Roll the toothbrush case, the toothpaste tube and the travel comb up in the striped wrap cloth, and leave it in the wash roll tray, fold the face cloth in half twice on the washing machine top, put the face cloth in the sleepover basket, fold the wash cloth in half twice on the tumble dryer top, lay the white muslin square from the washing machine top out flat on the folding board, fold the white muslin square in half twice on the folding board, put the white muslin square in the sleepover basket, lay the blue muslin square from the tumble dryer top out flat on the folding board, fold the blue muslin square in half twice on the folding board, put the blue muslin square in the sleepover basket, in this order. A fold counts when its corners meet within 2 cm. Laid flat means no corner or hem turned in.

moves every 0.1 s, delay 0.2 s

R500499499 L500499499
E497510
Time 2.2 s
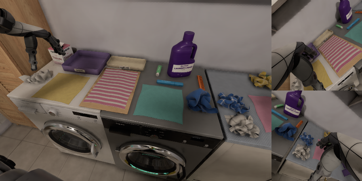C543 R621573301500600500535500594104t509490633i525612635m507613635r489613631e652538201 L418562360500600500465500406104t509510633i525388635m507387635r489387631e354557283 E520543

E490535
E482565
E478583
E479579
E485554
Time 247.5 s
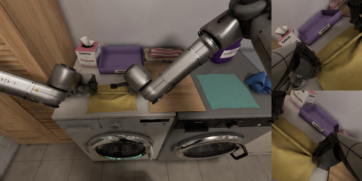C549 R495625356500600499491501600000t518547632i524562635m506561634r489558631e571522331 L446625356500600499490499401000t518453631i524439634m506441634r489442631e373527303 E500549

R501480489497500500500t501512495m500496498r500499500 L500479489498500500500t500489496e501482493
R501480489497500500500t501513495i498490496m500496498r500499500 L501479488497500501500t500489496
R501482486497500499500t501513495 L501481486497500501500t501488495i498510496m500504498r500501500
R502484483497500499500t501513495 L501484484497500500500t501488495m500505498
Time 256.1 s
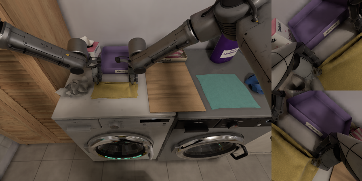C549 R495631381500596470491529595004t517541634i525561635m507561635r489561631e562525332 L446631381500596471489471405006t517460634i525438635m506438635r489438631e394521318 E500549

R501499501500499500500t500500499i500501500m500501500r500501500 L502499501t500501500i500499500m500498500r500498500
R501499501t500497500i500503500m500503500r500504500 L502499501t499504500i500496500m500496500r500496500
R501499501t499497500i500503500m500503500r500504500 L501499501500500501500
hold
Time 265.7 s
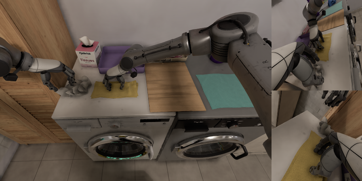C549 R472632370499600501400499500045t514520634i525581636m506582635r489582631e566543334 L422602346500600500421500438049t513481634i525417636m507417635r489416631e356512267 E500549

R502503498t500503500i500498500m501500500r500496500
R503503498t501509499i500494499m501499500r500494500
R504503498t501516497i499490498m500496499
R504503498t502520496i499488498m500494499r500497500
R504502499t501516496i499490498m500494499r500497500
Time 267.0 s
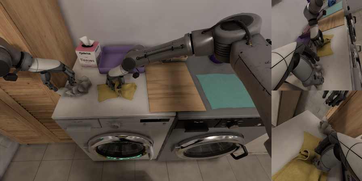C549 R474633370499600501400499500003t518545630i524561633m506568633r489566631e569543334 L422602346500600500421500438049t513481634i525417636m507417635r489416631e356512267 E500549

R505503499t499506498i499495499m500498500r500498500
R505504499t500507498i500494499m500498500r500498500
R505503499t500508498m500498500
R505503498t500508498i499493498m500498500r500498500
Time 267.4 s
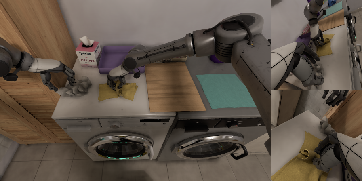C549 R475633370498600501400498500002t518546630i524561633m506565633r489563631e570543334 L422602346500600500421500438049t513481634i525417636m507417635r489416631e356512267 E500549

R505504498t500509497i499492498m500497500r500498500
R505504498t500509497r500498500
R505504498t500509496i499491497r500498500
R504503498t500510496i499491497m500497499r500498500
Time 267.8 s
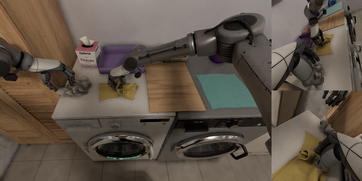C549 R476633370498600501400498500000t518546631i524561634m506563634r489561632e571543334 L422602346500600500421500438049t513481634i525417636m507417635r489416631e356512267 E500549

Rt500511496
Rt500511496
Rt500511496i498491497
Rt500511496i498490497r500499500
Rt500511496
R501498499500500500500t500512495m500497499
R502493499500500499500t501512495
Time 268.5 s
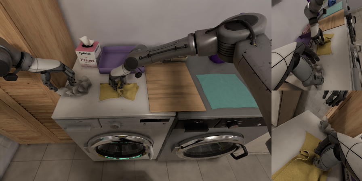C549 R477633370499600501400499500000t518546632i524561635m507562634r489559632e571543333 L422602346500600500421500438049t513481634i525417636m507417635r489416631e356512267 E500549

R503487498t501512495i499490496r500499500
R503482498500500499500t501512495
R503479498500500499500t501512495
R504479498500500499500t501512495i498490496
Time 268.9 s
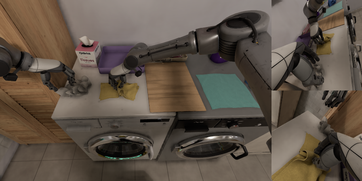C549 R477630369499600501400499500000t518546632i524560635m507562634r489558632e572541333 L422602346500600500421500438049t513481634i525417636m507417635r489416631e356512266 E500549

R505479498500500499500t501512495e502488499
R506480499500500498500t501512495e501485498
R506479499t501512495
R507480499500500499500t501512495
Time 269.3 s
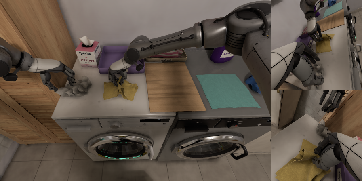C549 R478622369501600501400501500000t518546632i524560635m507562634r489557632e574535332 L422602346500600500421500438049t513481634i525417636m507417635r489416631e356512267 E500549

R507479499500500499500t501512495
R509481499499500497500t501512495
R510483498499500497500t501512495
R512483499500500497500t501512495
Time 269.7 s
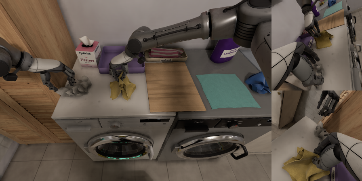C549 R481613369503600501400503500000t518546632i524560635m507562634r489557632e576529331 L422602346500600500421500438049t513481634i525417636m507417635r489416631e356512266 E500549

R512485498500500496500t501512495
R508490499t501512495
Rt501512495
R501499499t501512495
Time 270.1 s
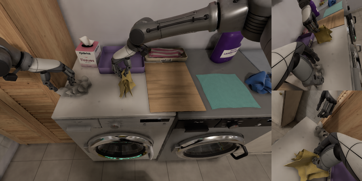C549 R486607369508600500400508500000t518546632i524560635m507562634r489557632e578525330 L422602346500600500421500438049t513481634i525417636m507417635r489416631e356512266 E500549

Rt501512495
Rt501512495
Rt501512495
R502499499t501512495
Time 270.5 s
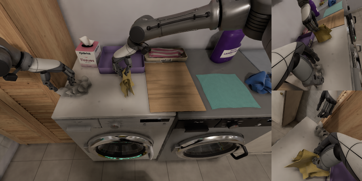C549 R486606369509600500400509500000t518546632i524560635m507562634r489557632e578524329 L422602346500600500421500438049t513481634i525417636m507417635r489416631e356512266 E500549

R503499499t501512495
Rt501512495e498499500
Rt501512495
Rt501512495
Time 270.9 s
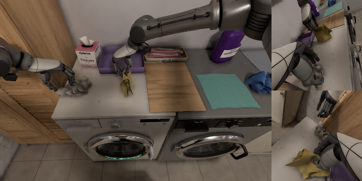C549 R486606369509600500400509500000t518546632i524560635m507562634r489557632e579524330 L422602346500600500421500438049t513481634i525417636m507417635r489416631e356512266 E500549

Rt501512495
Rt501512495
Rt501512495
Rt501512495
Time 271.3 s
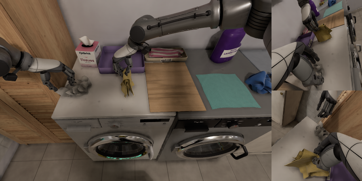C549 R487606369509600500400509500000t518546632i524560635m507562634r489557632e578523329 L422602346500600500421500438049t513481634i525417636m507417635r489416631e356512266 E500549

Rt501512495
Rt501512495
Rt501512495
Rt501512495
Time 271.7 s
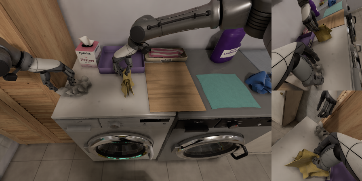C549 R487606369509600500400509500000t518546632i524560635m507562634r489557632e578523329 L422602346500600500421500438049t513481634i525417636m507417635r489416631e356512266 E500549

Rt501512495
Rt501512495
Rt501512495
R502498499t501512495
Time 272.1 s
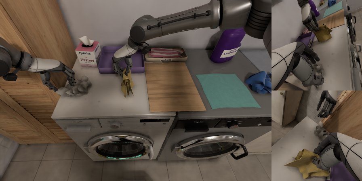C549 R487606369509600500400509500000t518546632i524560635m507562634r489557632e578523329 L422602346500600500421500438049t513481634i525417636m507417635r489416631e356512266 E500549

R504493500t501512495
R506488500t501512495
R507487500500500499500t501512495
R505491500500500498500t501512495
R499499500500500497500t501512495
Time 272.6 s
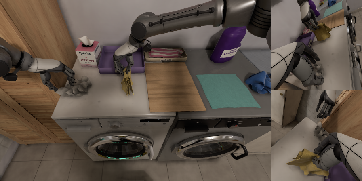C549 R488603370509600500400509500000t518546632i524560635m507562634r489557632e580522329 L422602346500600500421500438049t513481634i525417636m507417635r489416631e356512266 E500549

R493508499500500496500t501512495
R490511499500500496500t501512495
R489510498501500497500t501512495
R488508498501500497500t501512495
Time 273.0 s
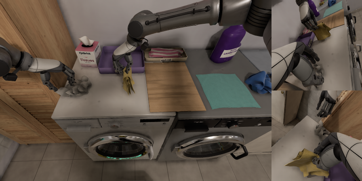C549 R487604370514599500401514500000t518546632i524560635m507562634r489557632e577521329 L422602346500600500421500438049t513481634i525417636m507417635r489416631e356512266 E500549

R488507498500500497500t501512495
R487507498500500497500t501512495e479503503
R487507499501500497500t501512495e478503503
R487507499501500497500t501512495e478505503
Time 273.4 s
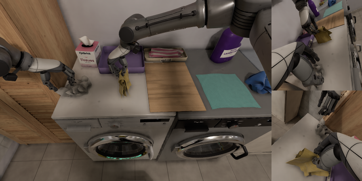C549 R482607370518598500402518500000t518546632i524560635m507562634r489557632e570523331 L422602346500600500421500438049t513481634i525417636m507417635r489416631e356512267 E500549

R487507499500500497500t501512495e478506502
R487507498500500497500t501512495
R487508499501500496500t501512495
R488508499501500496500t501512495
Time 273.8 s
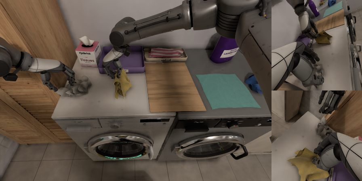C549 R476611370523597500403523501000t518546632i524560635m507561634r489557632e561523332 L422602346500600500421500438049t513481634i525417636m507417635r489416631e356512267 E500549

R487508498500500496500t501512495
R487508498500500496500t501512495
R487508499501500496500t501512495
R488508499501500496500t501512495
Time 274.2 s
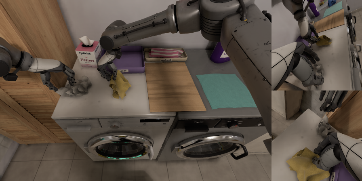C549 R470615370529596500404529501000t518546632i524560635m507561634r489557632e552526332 L422602346500600500421500438049t513481634i525417636m507417635r489416631e356512267 E500549

R488508498501500496500t501512495
R488509498500500496500t501512495
R488510499500500496500t501512495
R488510499501500495500t501512495
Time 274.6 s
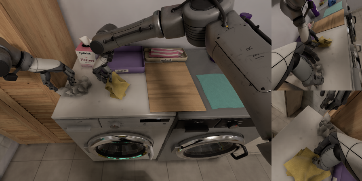C549 R465619370535594500406535501000t518546632i524560635m507561634r489557632e543529332 L422602346500600500421500438049t513481634i525417636m507417635r489416631e356512267 E500549

R488509499501500495500t501512495
R489509499501500496500t501512495e474512494
R489509498500500496500t501512495e473514493
R489508499500500496500t501512495e474514491
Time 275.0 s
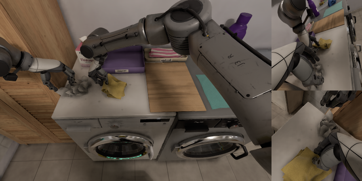C549 R460623370541591500409541501000t518546632i524560635m507561634r489557632e533534330 L422602346500600500421500438049t513481634i525417636m507417635r489416631e357512267 E500549

R488508499501500497500t501512495
R487508499501499497500t501512495
R489507498t501512495
R494504498501500499500t501512495e489515496
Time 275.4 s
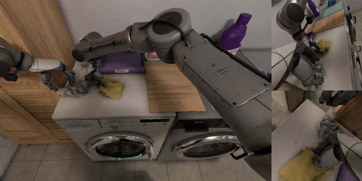C549 R455628370546589500411546501000t518545632i524560635m507561634r489557632e523539327 L422602346500600500421500438049t513481634i525417636m507417635r489416631e357512267 E500549

Rt501512495
Rt501512495
Rt501512495
Rt501512495
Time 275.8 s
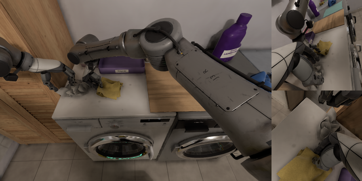C549 R452629370548588500412548501000t518545632i524560635m507561634r489557632e519544325 L422602346500600500421500438049t513481634i525417636m507417635r489416631e357512267 E500549

Rt500511496
R500499499500500503500t500508497i499492497
R500499499499500505500t500507498i499493498m500499500
R502499499499500506500t499503499i499496498m500500501r500502500
R501499498500500506500t499496501i500501500m500502501r500506500
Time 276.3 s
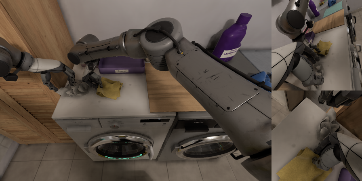C549 R452629370546589501411546501000t518545632i524560635m507561634r489557632e520544326 L422602346500600500421500438049t513481634i525417636m507417635r489416631e357512267 E500549

R501499498500500506500t498489502i500507500m500506501r500510500
R500499498500500506500t498491502i501504500m500503500r500506500
R500499498500500506500t498491501i500506500m500504500r500506500
R501499499500500505500t499494500i500506500m500505500r500505500
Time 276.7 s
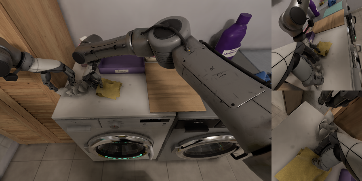C549 R451630370539592500408539500006t517541633i524562635m507564635r489563631e525543328 L422602346500600500421500438049t513481634i525417636m507417635r489416631e357512267 E500549

R501499499500500504500
hold
hold
hold
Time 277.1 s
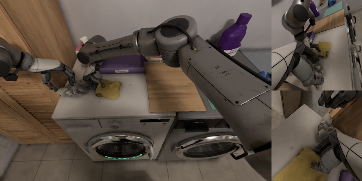C549 R451630370532595500405532500023t515531634i525570635m507570635r489570632e529544329 L422602346500600500421500438049t513481634i525417636m507417635r489416631e357512267 E500549

R496497498500500502500t499497500i500502500m500502500r500503500
R492495498500500505500
R493491498500500506500t499495500i500504500m500504500r500505500
R496488498500500505500t500498500i500502500m500502500r500502500e502497501
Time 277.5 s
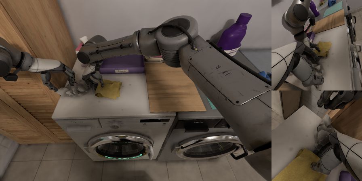C549 R449629370530595500405530500026t515530634i525572635m507572635r489572632e529544329 L422602346500600500421500438049t513481634i525417636m507417635r489416631e357512267 E500549

R498485499500500505500t499496500i500504500m500505500r500504500e504495501
R500484499500500505500t500498500i500502500m500502500r500502500e507495502
R503484499500500504500t499495500i500505500m500505500r500505500e508494502
R506485498500500503500t500498500i500502500m500502500r500502500
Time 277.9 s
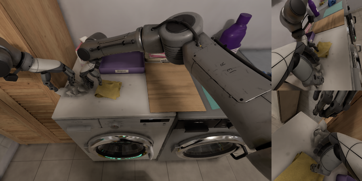C549 R447624370522597500403522500035t514526634i525576635m507576635r489577632e531541330 L422602346500600500421500438049t513481634i525417636m507417635r489416631e357512267 E500549

R508486498t499495500i500504500m500504500r500504500
R509486498500500502500t500498500i500502500m500501500r500501500
R510487499500500502500t499495500i500505500m500504500r500504500
R510487499499500502500t500499500i500502500m500502500r500502500
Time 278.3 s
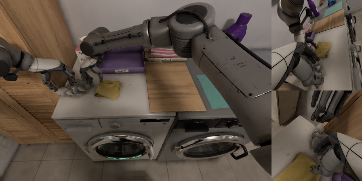C549 R448618370519598500402519500043t514521634i525580635m507580635r489581632e536537331 L422602346500600500421500438049t513481634i525417636m507417635r489416631e356512267 E500549

R509486499499500502500t499496500i500504500m500505500r500505500
R508487499500500502500t499494500i500506500m500506500r500506500
R506492499
hold
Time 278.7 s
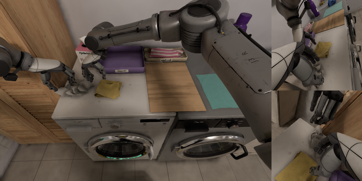C549 R452613370516599500401516500051t513518634i525584635m507584635r489585632e542534332 L422602346500600500421500438049t513481634i525417636m507417635r489416631e356512267 E500549

hold
hold
R504499496500508500500
R508500493500516500500e505479497
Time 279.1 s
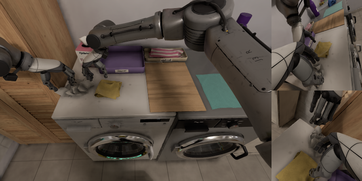C549 R453612370515599500401515500059t512513634i525589635m507588635r489589632e544533332 L422602346500600500421500438049t513481634i525417636m507417635r489416631e356512267 E500549

R509499491500519500500
R509499491500520500500
R508500492500520501500
R508500492500519501500
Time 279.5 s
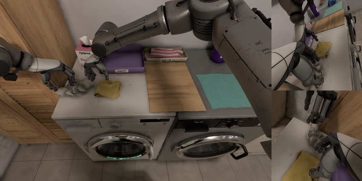C549 R455612368515599496404515522059t512513634i525589635m507588635r489589632e546525331 L422602346500600500421500438049t513481634i525417636m507417635r489416631e356512267 E500549

R509500492500519500500
R509500492501520500500e489476490
R509500492501520500500e492483493
R509500491500519500500e499492497
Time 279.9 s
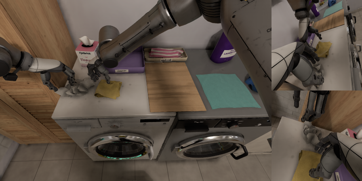C549 R458613365513599493414515548059t512513634i525589635m507588635r489589632e544513328 L422602346500600500421500438049t513481634i525417636m507417635r489416631e356512267 E500549

R509500492499520500500
R509501492500520500500
R508503490500519500500
R507506488500519499500
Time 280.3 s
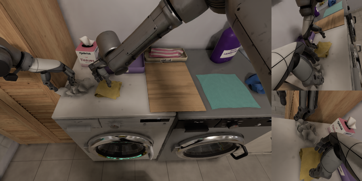C549 R461613362511599489431515571059t512513634i525589635m507588635r489589632e544508326 L422602346500600500421500438049t513481634i525417636m507417635r489416631e356512267 E500549

R507507488500519499500
R507507488500519499500
R507507488500520499500e489502499
R508507488500520498500
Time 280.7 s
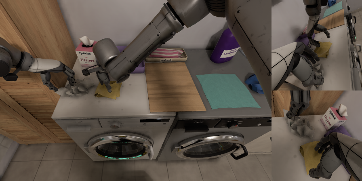C549 R464616358508599487454515588059t512513634i525589635m507588635r489589632e545510327 L422602346500600500421500438049t513481634i525417636m507417635r489416631e356512267 E500549

R508507488500519498500
R507507488500519498500
R507507488500519498500
R508506488500519498500
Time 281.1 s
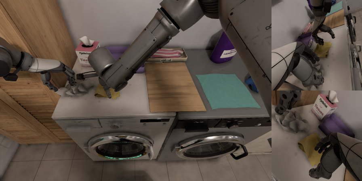C549 R467619353506599485481516597059t512513634i525589635m507588635r489589632e541510327 L422602346500600500421500438049t513481634i525417636m507417635r489416631e356512267 E500549

R507507488500518499500e486504498
R507507488500519499500e485503497
R507506488500519498500
R507506489500518498500
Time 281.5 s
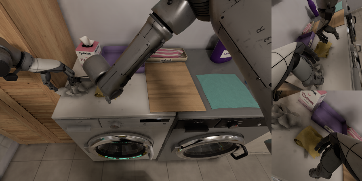C549 R470622348503599483510516598059t512513634i525589635m507588635r489589632e537512326 L422602346500600500421500438049t513481634i525417636m507417635r489416631e356512267 E500549

R505503493500511499500
hold
hold
hold
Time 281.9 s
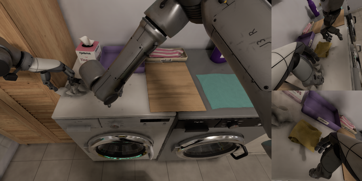C549 R472624345501599483530516594059t512513634i525589635m507588635r489589632e533513325 L422602346500600500421500438049t513481634i525417636m507417635r489416631e357512267 E500549

R500505499
R500510499
R500512500
R500511501
R500507500
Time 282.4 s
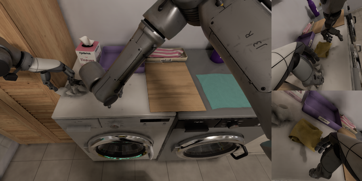C549 R471626345501599483530516594059t512513634i525589635m507588635r489589632e532515326 L422602346500600500421500438049t513481634i525417636m507417635r489416631e356512267 E500549

hold
hold
hold
R501500499
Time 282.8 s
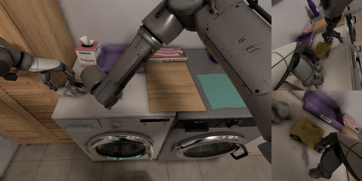C549 R471630345501599483530516594059t512513634i525589635m507588635r489589632e531517326 L422602346500600500421500438049t513481634i525417636m507417635r489416631e357512267 E500549

R501501499
R501502498
R501502498
R501502498
R501499499
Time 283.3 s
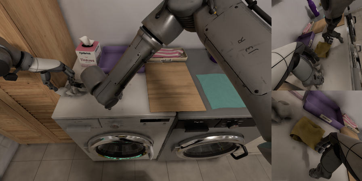C549 R471630345501599483530516594059t512513634i525589635m507588635r489589632e531518326 L422602346500600500421500438049t513481634i525417636m507417635r489416631e357512267 E500549

hold
Ri500499501
hold
hold
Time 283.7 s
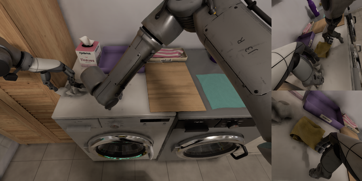C549 R471630345501599483530516594060t512513634i525589635m507588635r489589632e531518326 L422602346500600500421500438049t513481634i525417636m507417635r489416631e356512267 E500549

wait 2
R503500500
R505500500
R506500500
R506500500i500501499
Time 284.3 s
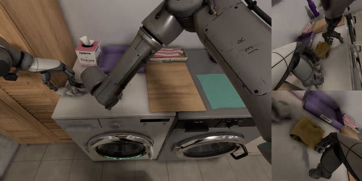C549 R471630345501599483530516594059t512513634i525588636m507588635r489589632e531518327 L422602346500600500421500438049t513481634i525417636m507417635r489416631e357512267 E500549

R506500500
R506500501
R505500502i500502500
R505500502
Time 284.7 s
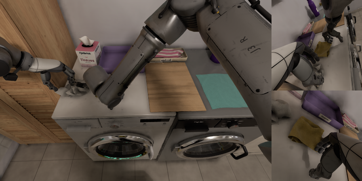C549 R473630346501599483530516594059t512513634i525588635m507588635r489589632e533518327 L422602346500600500421500438049t513481634i525417636m507417635r489416631e356512267 E500549

R505500502
R504500501
R503500500i500502501
hold
